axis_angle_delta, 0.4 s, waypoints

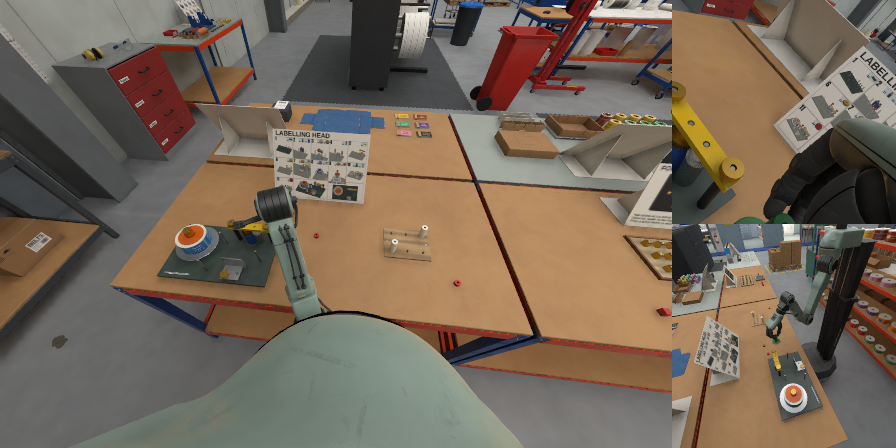R 532 244 180, 1 -1 -100, 93 36 0, 16, tips 19 38 149, 31 71 150, 8 73 150, -13 51 68. Base. Head 7 52. Camera 105 10 769, 61 8 -79, 12 -99 0

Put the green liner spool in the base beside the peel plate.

position: -5.2 9.5 -1.2; rotation: 0.16 0.09 0.98 3.2; gripper: 0.1; thumb: 0.1 1.5 -0.4; index: -0.2 -0.8 -0.2; middle: 0.0 -0.7 -0.3; ring: 0.0 -0.1 0.1
base: 0.0 0.0 0.0
